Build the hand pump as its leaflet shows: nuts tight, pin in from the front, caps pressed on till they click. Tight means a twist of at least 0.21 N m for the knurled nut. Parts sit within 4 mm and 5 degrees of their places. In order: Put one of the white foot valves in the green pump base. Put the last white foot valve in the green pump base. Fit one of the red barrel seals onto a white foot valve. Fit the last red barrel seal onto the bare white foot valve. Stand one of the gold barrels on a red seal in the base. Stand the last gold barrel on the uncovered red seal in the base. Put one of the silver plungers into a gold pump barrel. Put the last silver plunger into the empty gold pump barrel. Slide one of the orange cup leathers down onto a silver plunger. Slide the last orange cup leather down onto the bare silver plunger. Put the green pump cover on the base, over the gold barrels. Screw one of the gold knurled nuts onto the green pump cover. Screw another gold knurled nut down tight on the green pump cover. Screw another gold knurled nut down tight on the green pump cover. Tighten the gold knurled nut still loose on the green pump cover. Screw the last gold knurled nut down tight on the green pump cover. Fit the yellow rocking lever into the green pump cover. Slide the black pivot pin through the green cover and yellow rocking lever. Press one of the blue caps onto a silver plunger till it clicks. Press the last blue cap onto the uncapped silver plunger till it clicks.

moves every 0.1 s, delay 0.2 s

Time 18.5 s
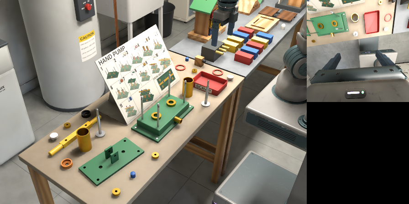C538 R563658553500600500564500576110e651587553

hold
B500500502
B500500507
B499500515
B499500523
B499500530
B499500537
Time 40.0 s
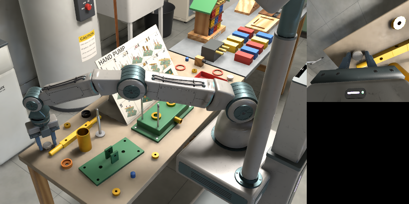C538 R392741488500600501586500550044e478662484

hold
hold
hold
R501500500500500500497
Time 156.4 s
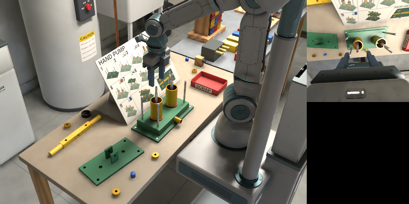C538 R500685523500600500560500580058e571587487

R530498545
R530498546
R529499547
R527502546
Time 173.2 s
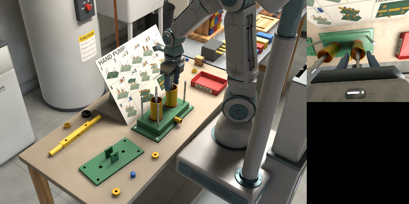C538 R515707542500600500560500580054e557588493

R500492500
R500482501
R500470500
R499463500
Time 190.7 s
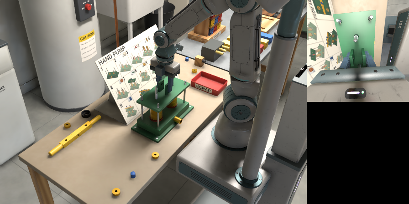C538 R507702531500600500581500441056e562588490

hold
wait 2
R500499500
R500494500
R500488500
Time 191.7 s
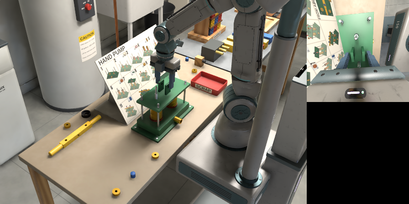C538 R507694531500600500581500441054e568587489

R497481491500486500500
R497487491500486500500
R498494494500491500500
hold
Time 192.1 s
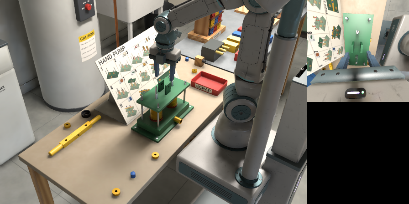C538 R506686528500600501590500456054e574587488

hold
R500500500
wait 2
R499500495500496500500
R497500490500491500500
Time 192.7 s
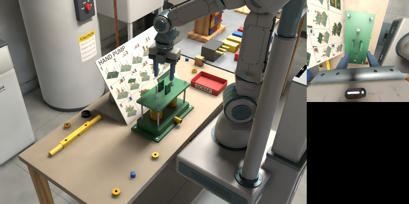C538 R506685527500600501591500458054e575587488

R496501484500486500500e505500503
R496502481500483500500
R496502480500481500500
R496501480500481500500
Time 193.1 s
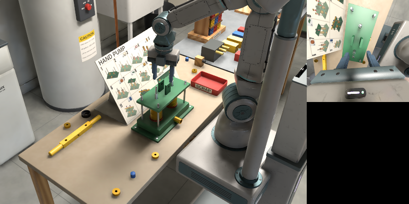C538 R504686521500600501597500475054e576587489

R496500480500481500500
R497500480499481500500
R497501480499480500500
R496502480500481500490
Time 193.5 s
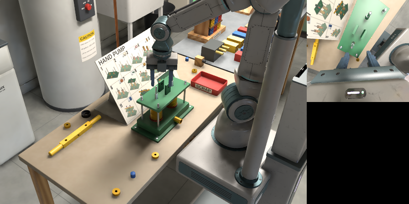C538 R503686512500600500600500506054e578587489

R496502480500481500500
R496502480500481500500
R496501480500481500500
R495501480500481500500
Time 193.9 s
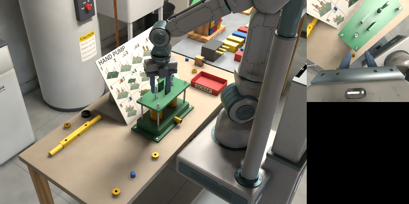C538 R501687505500600500595500530044e578587489

R495502480500481500500
R495504480500481500500
R496505480500481500500
R497505481499481500500
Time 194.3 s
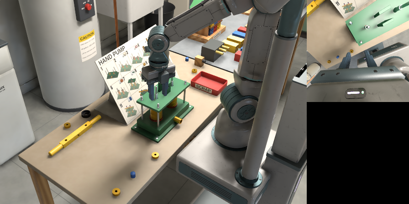C538 R499688495499600501581500558044e577587488

R497506482499481500500
R497508483500481500500
R498510482500480500500
R498512483500481500500
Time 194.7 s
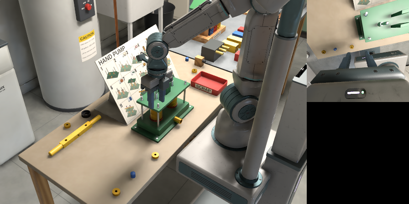C538 R498690489499600500565500576044e574587488

R499514484500481500500
R499516486500481500500
R500519487500481500500
R500522488500481500500
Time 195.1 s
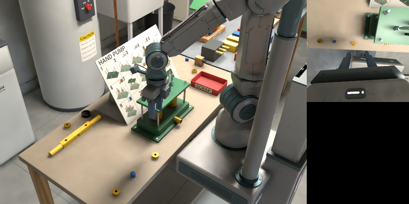C538 R497696482500600500541500591044e570587486

R500527488500481500500
R500533488500481500500
R500541490499482500500
R501547492499483500500
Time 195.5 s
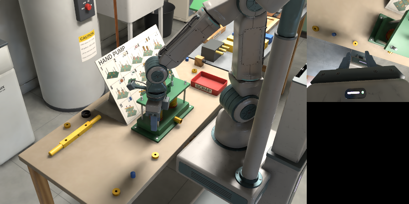C538 R497707477500600501515500599044e560588483

R500547497500487500500
R500541499500490500500e459513485
R500532501500494501500
R500522500500496501500
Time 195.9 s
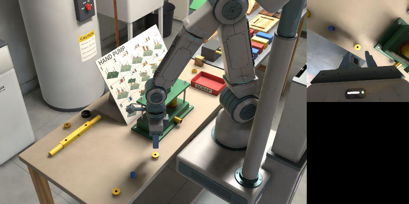C538 R497726475500600500495500600044e542592477

R500511500
R500504500500499500500
hold
hold
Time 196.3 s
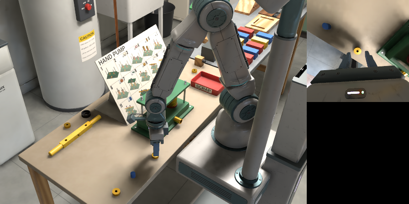C538 R497732475500600500491500600044e536594475

hold
R501506499500499500496
R501513499
R501516500500499500500
R501515501
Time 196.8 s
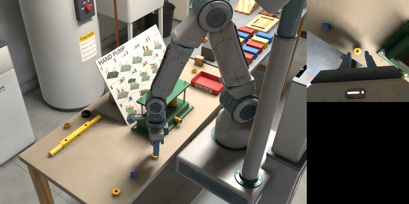C538 R497735475500600500490500599040e533596475

R501512501
R500508500
R500504500
hold
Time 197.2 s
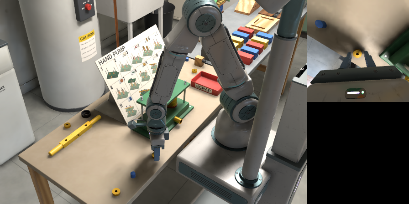C538 R497740475500600500489500599040e527598475

hold
hold
R499500499500500500496
hold
hold
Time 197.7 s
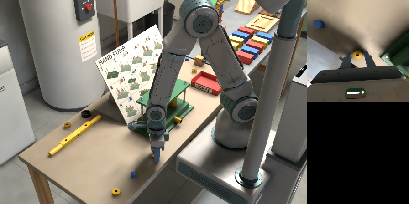C538 R497740475500600500489500599040e527599475

hold
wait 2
R500500499500500500493
hold
R500500500500500500493
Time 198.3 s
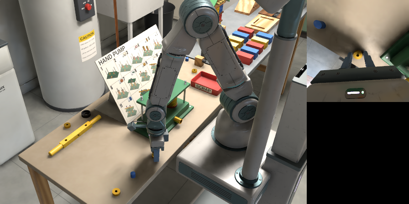C538 R497741474500600500489500599029e527599474

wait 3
R500500500500500500493
hold
hold
R500491500500495500500
R500480500500490500500
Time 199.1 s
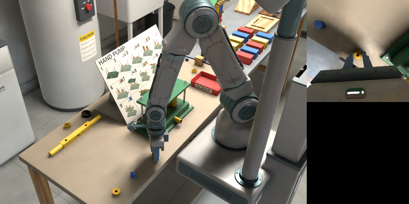C538 R497741474500600500489500599027e527599474

R501468501500486500500
R501461502500483500500
R500459502500480500500
R500461502500480500500
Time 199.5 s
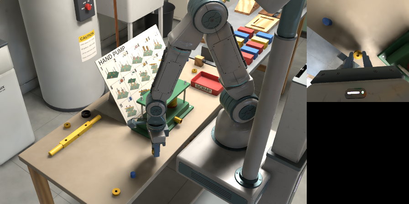C538 R497731475499600500474500597027e540593477

R500466503500480499500
R500470504500480499500
R500474505500480500500
R500476505500480500500
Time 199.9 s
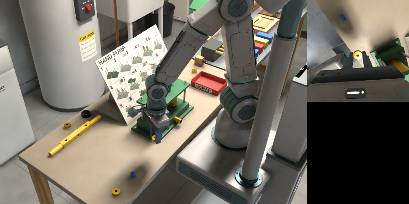C538 R497716476500600500447500585027e555589482

R500478505500480500500
R500479505500480500500
R501481506500480500500
R501483507500481500500
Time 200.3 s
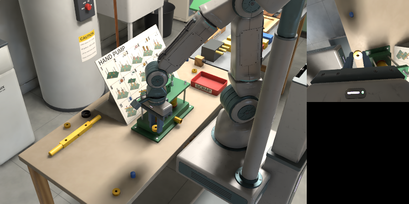C538 R497706478500600499425500566027e563588484

R501484508500481500500
R501484508500480500500
R502485509500480500500
R501487510500480500500
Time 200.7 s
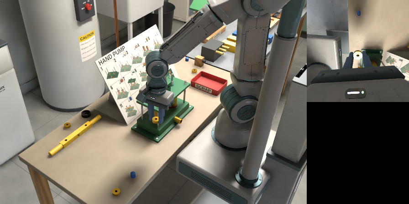C538 R498699480500600499410500543027e569587485

R501489511500480500500
R501490512501480500500
R501492513501481500500
R501493513500481500500
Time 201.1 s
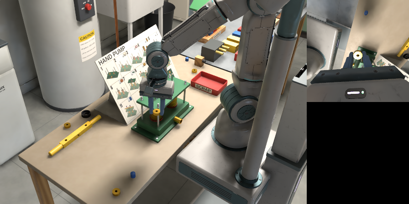C538 R498693485500600499401500511027e573587487

R501494514500480500500
R501495515500480500500
R502496516500480500500
R502497516500480500500
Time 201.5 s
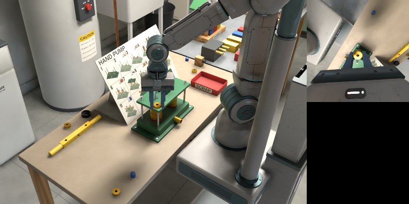C538 R499690490500600500401500486027e575587487

R501498516500480500500
R500499515501480500500
R501500515501480500500
R501500514500480500500
